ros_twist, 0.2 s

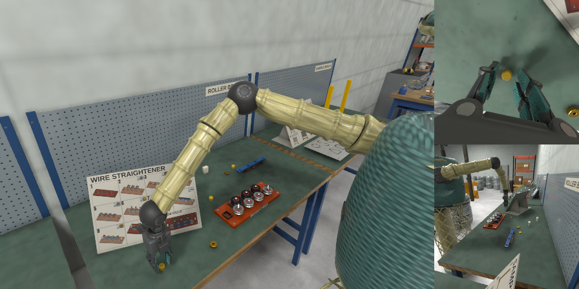R 718 203 39, 0 0 -100, -35 -94 0, 40. Base. Camera 290 603 808, 41 -79 -46, -88 -47 2

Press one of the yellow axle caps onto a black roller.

twist: {linear: {x: -0.002, y: -0.002, z: -0.058}, angular: {x: 0.00, y: 0.00, z: 0.00}}
gripper: {position: 0.040}
cmd_vel: {linear: {x: 0.000, y: 0.000}, angular: {z: 0.00}}
